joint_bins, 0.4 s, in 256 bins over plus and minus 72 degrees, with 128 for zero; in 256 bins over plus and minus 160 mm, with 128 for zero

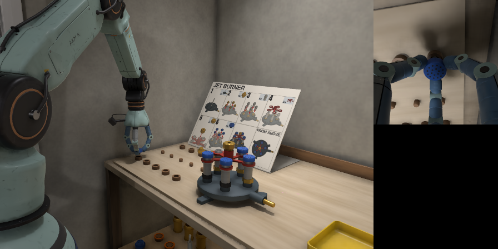R joints -38 41 88 -8 45 -8, 420 345 50, -1 -1 -100, 63 78 -1, 26, tips 0 -21 147, 17 10 146, -19 11 146. Torso joints 255. Camera -91 -538 379, 63 74 -23, 76 -65 0

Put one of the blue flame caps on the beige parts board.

128 129 128 128 127 128 20 128 128 128 128 128 128 128 128 128 128
